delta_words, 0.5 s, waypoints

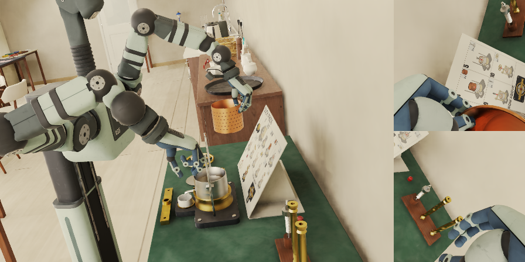R -81 379 778, 0 100 1, 98 0 21, 19, tips 13 23 104, 20 55 105, 5 55 105, -8 34 55. L 90 419 1297, -20 97 11, -84 -23 50, 0, tips 12 -33 104, 20 -42 105, 5 -43 105, -9 -36 47. Base. Camera 759, -5 34 94, 99 15 0

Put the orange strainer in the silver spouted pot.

R up 1 away 1 tipaway 0 open 1t500500500i500500500r500500500 L left 65 down 57 near 87 tipaway 0t507461473i493520488m498520485r500500501 B500500500
